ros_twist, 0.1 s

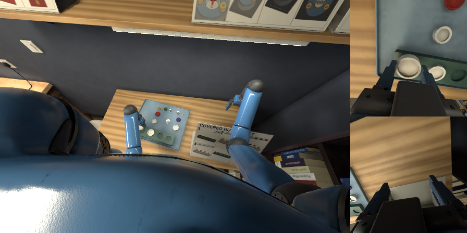R 575 -277 211, 0 0 -100, 0 -100 0, 94. L 354 351 75, 0 0 -100, -5 -100 0, 57. Base. Camera 91 15 892, 44 11 -89, 25 -97 0

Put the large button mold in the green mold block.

right_twist: {linear: {x: 0.000, y: 0.000, z: 0.000}, angular: {x: 0.00, y: 0.00, z: 0.00}}
right_gripper: {position: 0.094}
left_twist: {linear: {x: -0.049, y: -0.002, z: -0.059}, angular: {x: 0.00, y: 0.00, z: 0.00}}
left_gripper: {position: 0.051}
cmd_vel: {linear: {x: 0.000, y: 0.000}, angular: {z: 0.00}}
